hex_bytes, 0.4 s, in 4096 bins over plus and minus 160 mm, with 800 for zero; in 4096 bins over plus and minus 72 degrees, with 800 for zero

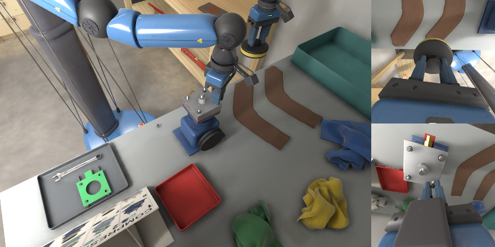R 98 498 441, 0 100 0, 55 0 84, 12. L 267 482 715, 0 100 0, -93 0 -37, 36. Base. Camera 1589, 0 82 57, 100 0 0

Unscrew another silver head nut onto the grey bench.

8CE7A06647FF7FE8F1FF8800800800800800800FFF800800800
